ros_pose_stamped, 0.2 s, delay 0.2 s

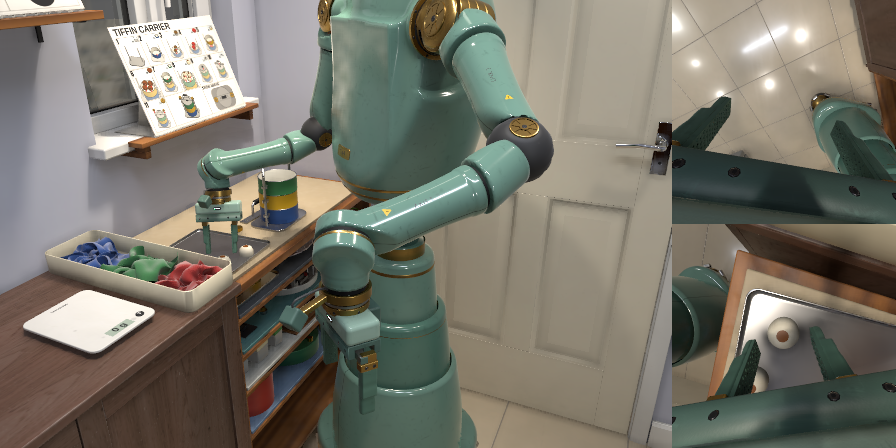R 390 -228 839, 9 23 -97, 93 -37 0, 56. L 383 524 959, 0 0 -100, 0 -100 0, 110. Base. Camera 660 1142 1489, -36 -84 -40, -91 41 -3
right_pose: {position: {x: 0.3896, y: -0.2285, z: 0.8388}, orientation: {x: -0.821, y: -0.557, z: -0.102, w: 0.068}}
right_gripper: {position: 0.0555}
left_pose: {position: {x: 0.3827, y: 0.5239, z: 0.9587}, orientation: {x: 1.000, y: 0.000, z: 0.000, w: 0.000}}
left_gripper: {position: 0.1100}
base: {forward: 0.0000, left: 0.0000, turn_left: 0.000}

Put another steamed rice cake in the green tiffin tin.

right_pose: {position: {x: 0.3904, y: -0.2227, z: 0.8129}, orientation: {x: -0.821, y: -0.557, z: -0.102, w: 0.068}}
left_pose: {position: {x: 0.3827, y: 0.5238, z: 0.9587}, orientation: {x: 1.000, y: 0.001, z: 0.000, w: 0.000}}
